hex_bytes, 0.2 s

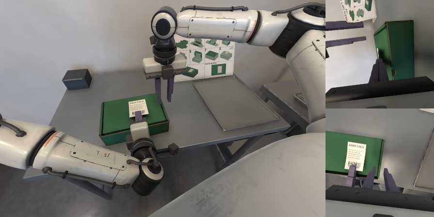R 5 346 374, 0 100 0, 97 0 25, 30. L -96 387 326, -24 27 93, 7 96 -27, 0. Base. Head -27 47. Camera 493, 0 73 68, 100 0 0

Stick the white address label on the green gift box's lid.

800800800800800800C4F80481C800800800800FF8800800800800800
